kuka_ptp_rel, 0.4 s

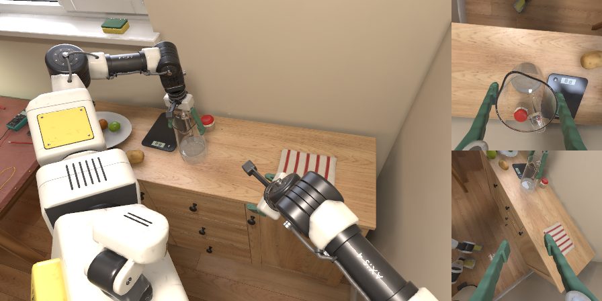R joints 138 6 -86 106 -56 5 -103, 467 170 313, 7 59 -80, 86 37 35, 79. L joints 16 110 1 100 -72 17 146, 425 658 169, 0 0 -100, -64 77 0, 124. Torso joints 406. Camera 238 -212 1038, 23 60 -77, 87 -47 -11

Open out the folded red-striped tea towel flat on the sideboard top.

R: PTP_REL {A1 0.13, A2 0.02, A3 0.09, A4 0.00, A5 -0.07, A6 0.09, A7 0.04}
L: PTP_REL {A1 1.08, A2 1.95, A3 -1.52, A4 0.24, A5 1.04, A6 1.76, A7 0.49}
SET_torso({t1 -1.1})
